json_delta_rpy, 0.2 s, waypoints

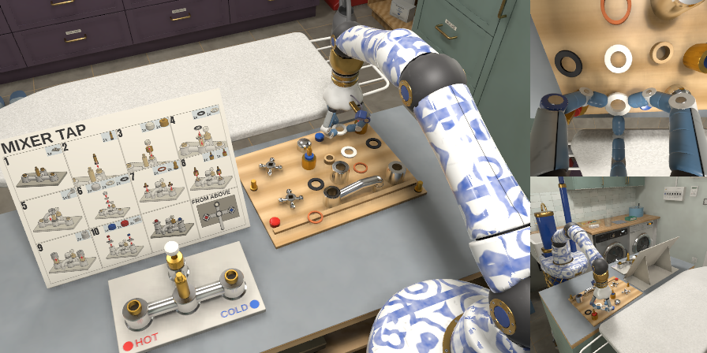R 677 -37 35, 0 0 -100, 51 86 0, 31, tips 0 -25 132, 21 11 132, -20 11 132. Base. Camera -121 432 853, 64 -22 -73, -35 -94 -3

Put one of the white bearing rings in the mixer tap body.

{"arm": {"position": {"x": -1.8, "y": 1.2, "z": 21.7}, "grip": 0.12, "thumb": {"thumb_x": 0.0, "thumb_y": 6.0, "thumb_z": -3.0}, "index": {"index_x": -8.0, "index_y": -3.9, "index_z": -4.9}, "middle": {"middle_x": 6.9, "middle_y": -4.9, "middle_z": -4.1}}}
